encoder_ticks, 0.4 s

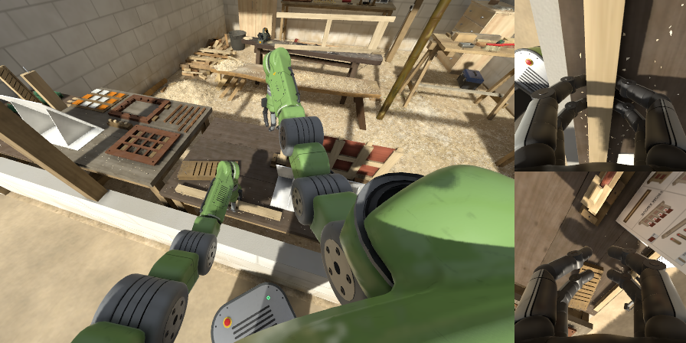R joints 17 59 29 20 126 139 -66, 665 -383 1045, -1 0 -100, -100 9 1, 19, tips 18 -17 146, 18 17 146, -18 17 147, -18 -17 147. L joints -35 46 -11 52 147 105 -40, 534 -119 758, 0 0 -100, 74 -67 0, 26, tips 18 21 146, 18 -21 146, -18 -22 146, -18 21 145. Torso joints 708. Base. Head -26 52. Camera 101 -34 1549, 56 -27 -78, -43 -90 0
2245,2715,2381,2277,3485,3631,1300,19,18,-17,146,18,17,146,-18,17,147,-18,-17,147,1649,2572,1926,2637,3717,3243,1591,26,18,21,146,18,-21,146,-18,-22,146,-18,21,145,708,0,0,2048,1755,2635

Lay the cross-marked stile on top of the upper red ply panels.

2237,2702,2390,2286,3470,3644,1337,27,18,-23,146,18,23,146,-18,23,147,-18,-23,147,1649,2556,1940,2674,3693,3293,1567,12,18,-11,130,18,24,119,-18,22,120,-18,-21,120,708,0,0,2048,1754,2635
